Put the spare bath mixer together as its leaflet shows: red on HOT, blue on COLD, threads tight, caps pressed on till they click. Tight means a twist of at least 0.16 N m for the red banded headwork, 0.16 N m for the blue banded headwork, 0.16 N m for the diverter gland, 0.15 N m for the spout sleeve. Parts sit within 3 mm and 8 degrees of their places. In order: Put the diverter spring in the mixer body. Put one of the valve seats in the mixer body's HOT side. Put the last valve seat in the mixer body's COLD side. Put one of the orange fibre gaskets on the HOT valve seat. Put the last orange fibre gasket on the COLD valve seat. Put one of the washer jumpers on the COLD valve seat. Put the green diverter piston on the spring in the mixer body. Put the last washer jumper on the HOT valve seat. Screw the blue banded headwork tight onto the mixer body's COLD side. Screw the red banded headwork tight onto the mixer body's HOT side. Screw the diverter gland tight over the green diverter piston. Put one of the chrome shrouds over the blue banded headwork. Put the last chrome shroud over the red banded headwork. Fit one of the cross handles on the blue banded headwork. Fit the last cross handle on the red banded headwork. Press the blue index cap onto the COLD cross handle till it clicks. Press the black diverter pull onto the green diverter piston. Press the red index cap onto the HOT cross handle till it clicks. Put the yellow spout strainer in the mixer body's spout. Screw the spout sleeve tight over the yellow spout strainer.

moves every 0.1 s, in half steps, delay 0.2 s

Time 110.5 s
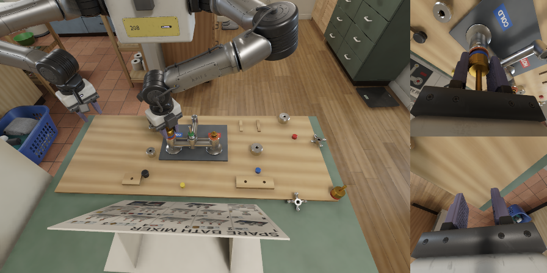C551 R394618375499600500431499427040e319560401 L460630362499600502583499555031e538559377

L500506500500580500500e498500499
L500506500500580500500
L500506500500580500500
L500506500499580502500e500498500
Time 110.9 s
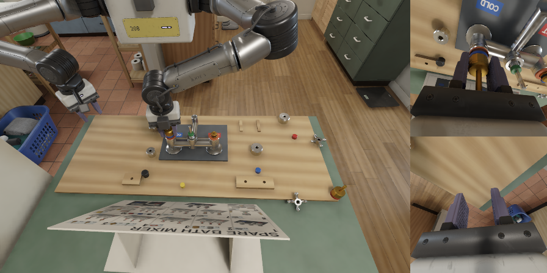C551 R394618375499600500431499427040e319560401 L461630362501600502600499500031e537558377

L501506498499580502500
L503506499500580500500
L503506499500576500500
L503504499500562500500
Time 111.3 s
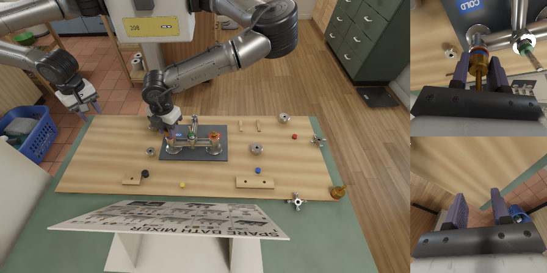C551 R394618375499600500431499427040e319560401 L461630363501600501583500444031e537557377

L503504499500546500500
L503504499500526500500
hold
hold
